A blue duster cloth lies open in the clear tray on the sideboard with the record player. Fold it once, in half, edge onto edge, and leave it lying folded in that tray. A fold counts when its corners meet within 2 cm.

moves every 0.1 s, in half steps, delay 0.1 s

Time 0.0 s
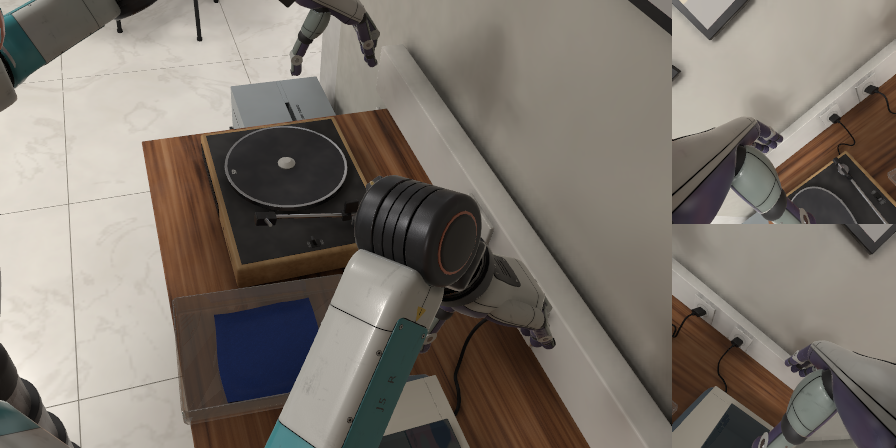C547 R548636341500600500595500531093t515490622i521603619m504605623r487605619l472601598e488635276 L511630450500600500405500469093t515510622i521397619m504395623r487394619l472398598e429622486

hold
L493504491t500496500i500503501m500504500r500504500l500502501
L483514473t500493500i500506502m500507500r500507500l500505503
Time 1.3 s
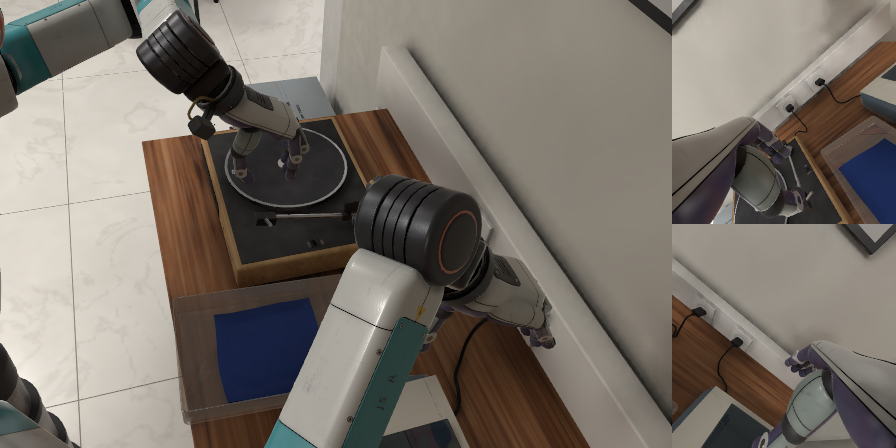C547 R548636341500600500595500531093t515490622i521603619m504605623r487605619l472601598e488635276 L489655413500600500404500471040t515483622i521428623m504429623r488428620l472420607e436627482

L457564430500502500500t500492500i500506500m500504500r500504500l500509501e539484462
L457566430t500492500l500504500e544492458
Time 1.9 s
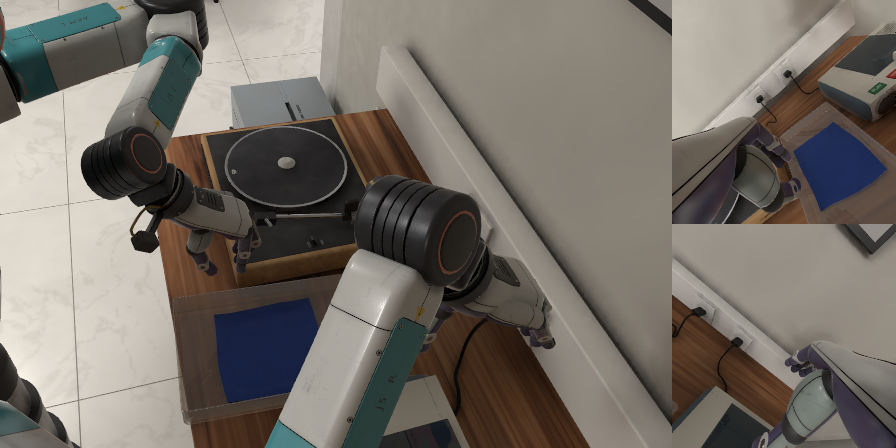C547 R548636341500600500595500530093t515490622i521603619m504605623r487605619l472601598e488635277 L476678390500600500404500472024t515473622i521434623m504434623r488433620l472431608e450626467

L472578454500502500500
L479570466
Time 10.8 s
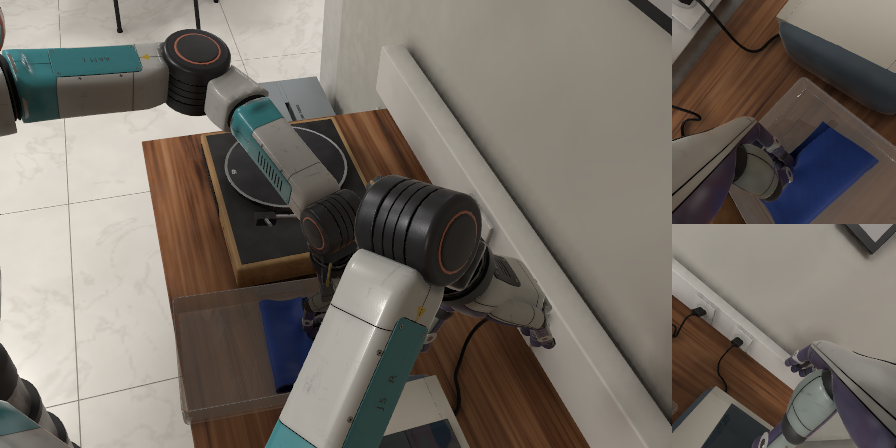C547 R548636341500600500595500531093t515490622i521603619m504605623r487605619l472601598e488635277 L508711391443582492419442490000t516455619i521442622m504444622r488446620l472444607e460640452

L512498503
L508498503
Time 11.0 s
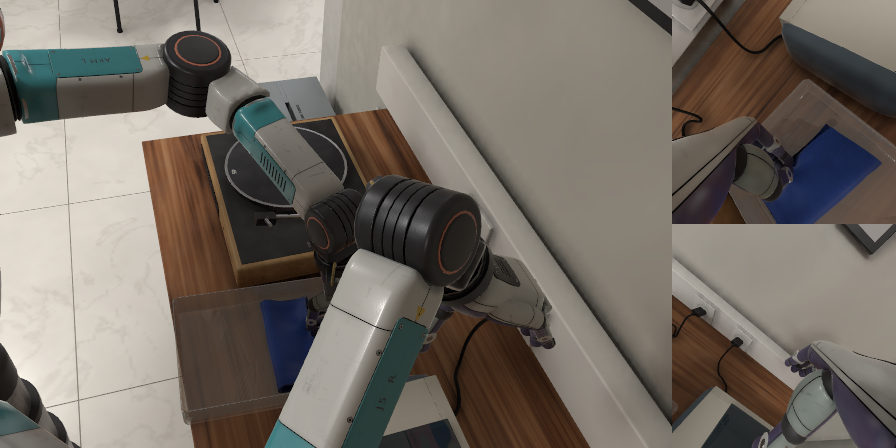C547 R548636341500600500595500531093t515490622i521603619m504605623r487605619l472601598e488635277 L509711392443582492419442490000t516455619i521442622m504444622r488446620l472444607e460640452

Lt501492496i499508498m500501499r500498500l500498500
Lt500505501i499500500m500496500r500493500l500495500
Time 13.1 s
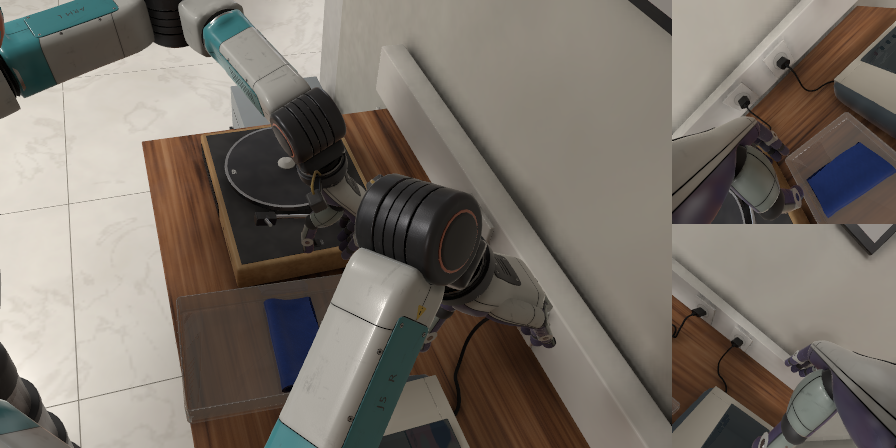C547 R548636341500600500595500531093t515490622i521603619m504605623r487605619l472601598e488634276 L512675404470595493408469476044t515482622i521423623m504422623r488422620l472421607e451618466

L487482529501496492500
L491490515
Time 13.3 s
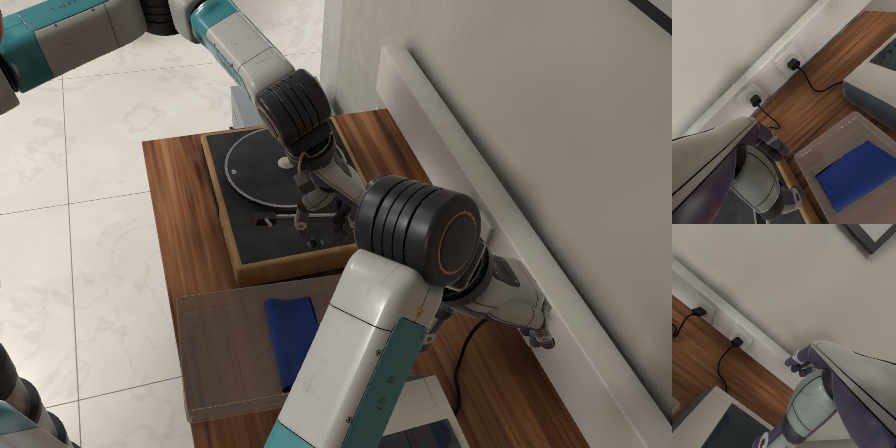C547 R548636341500600500595500531093t515490622i521603619m504605623r487605619l472601598e488635276 L510672408474596493407473475044t515482622i521423623m504422623r488422620l472421607e447617470

L496496504
hold
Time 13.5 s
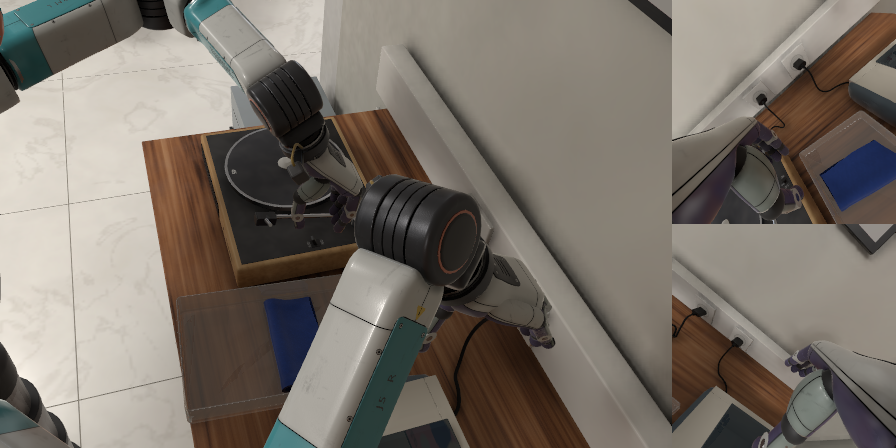C547 R548636341500600500595500531093t515490622i521603619m504605623r487605619l472601598e488635276 L509671410476597493407475473044t515482622i521423623m504422623r488422620l472421607e445616472

hold
hold
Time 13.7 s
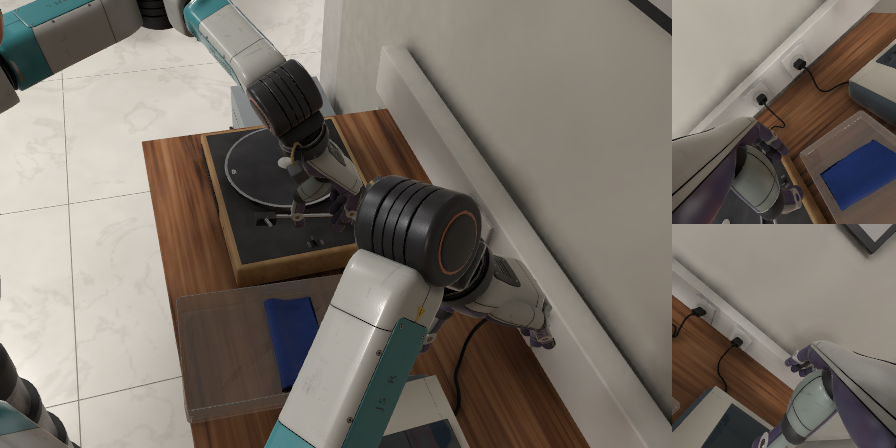C547 R548636341500600500595500530093t515490622i521603619m504605623r487605619l472601598e488635276 L509671410476597493407475473044t515482622i521423623m504422623r488422620l472421607e445616472

hold
hold
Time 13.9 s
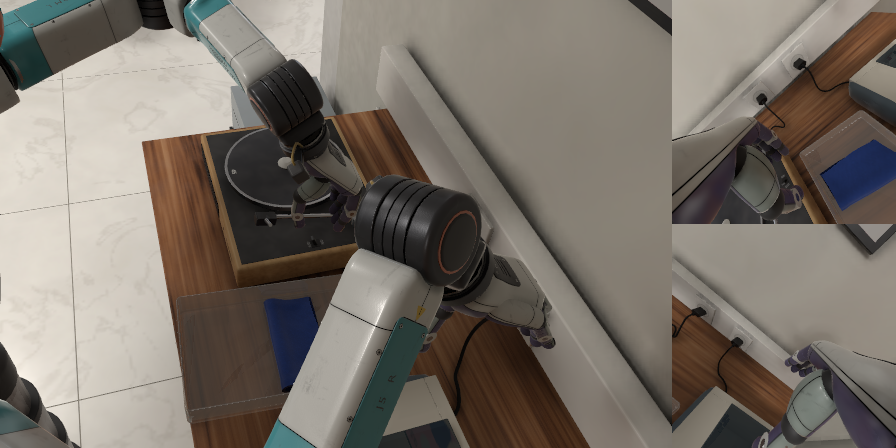C547 R548636341500600500595500530093t515490622i521603619m504605623r487605619l472601598e488635276 L509671410475597493407474473044t515482622i521423623m504422623r488422620l472421607e445616472

hold
hold
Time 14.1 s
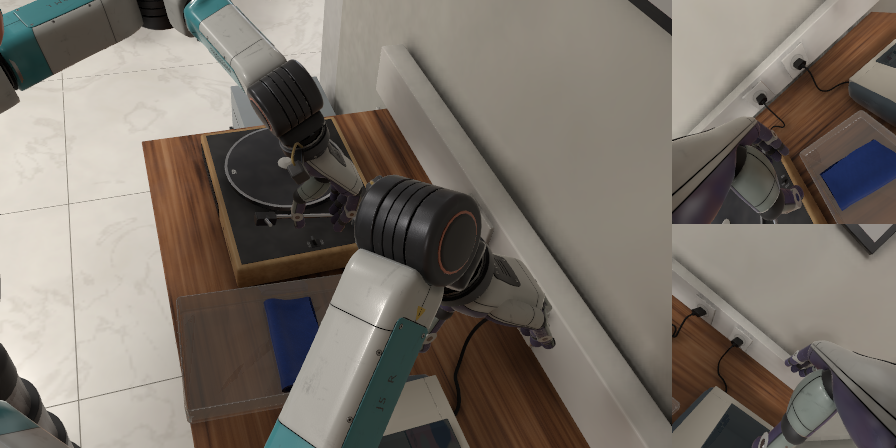C547 R548636341500600500595500530093t515490622i521603619m504605623r487605619l472601598e488635276 L509671410475597493407474473044t515482622i521423623m504422623r488422620l472421607e445616472

hold
hold
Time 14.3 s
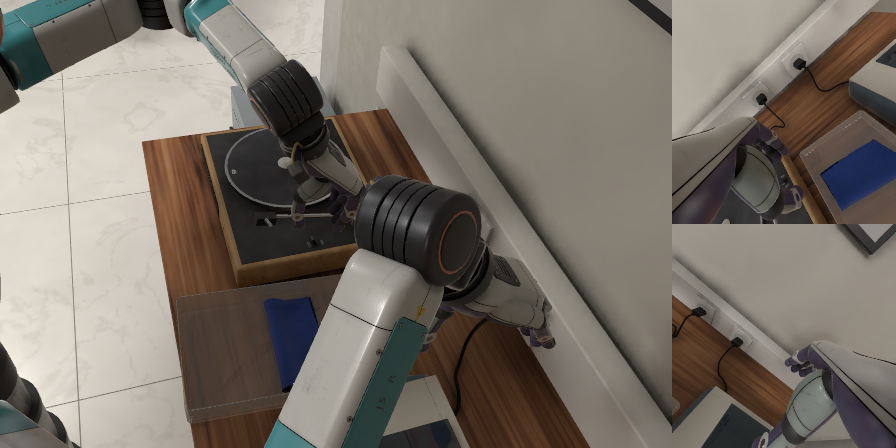C547 R548636341500600500595500531093t515490622i521603619m504605623r487605619l472601598e488635276 L509671410475597493407474473044t515482622i521423623m504422623r488422620l472421607e445616472

hold
hold
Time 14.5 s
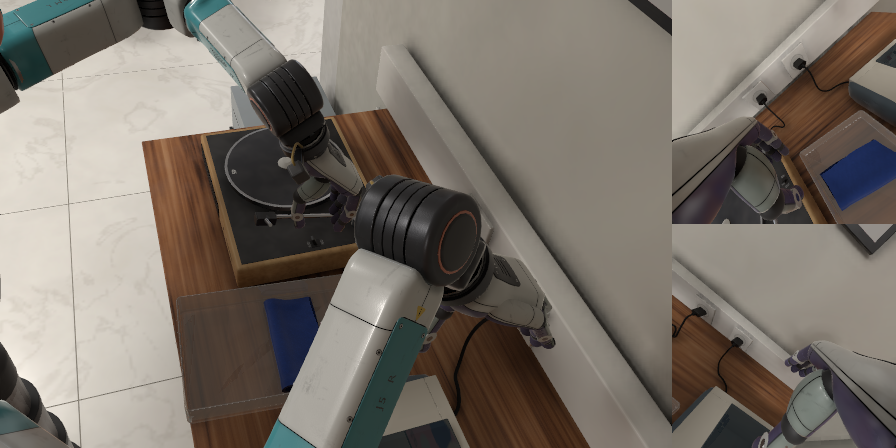C547 R548636341500600500595500531093t515490622i521603619m504605623r487605619l472601598e488635276 L509671410475597493407474473044t515482622i521423623m504422623r488422620l472421607e445616472

done
